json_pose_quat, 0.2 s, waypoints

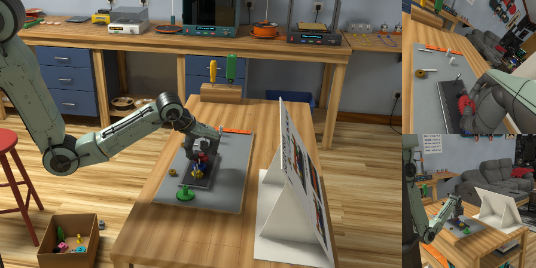R 592 -123 56, 2 5 -100, 100 -2 2, 8, tips 22 37 129, 24 73 131, 8 54 77, -13 51 68. Base. Camera -8 -1076 740, 47 75 -47, 85 -52 1
{"arm": {"position": [0.592, -0.123, 0.056], "rotation": [0.008, -0.714, -0.700, -0.025], "gripper": 0.008, "thumb": [0.022, 0.037, 0.129], "index": [0.024, 0.073, 0.131], "middle": [0.008, 0.054, 0.077], "ring": [-0.013, 0.051, 0.068]}, "base": [0.000, 0.000, 0.000]}

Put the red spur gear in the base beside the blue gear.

{"arm": {"position": [0.592, -0.123, 0.054], "gripper": 0.000, "thumb": [0.023, 0.040, 0.127], "index": [0.024, 0.069, 0.129], "ring": [-0.013, 0.050, 0.068]}}
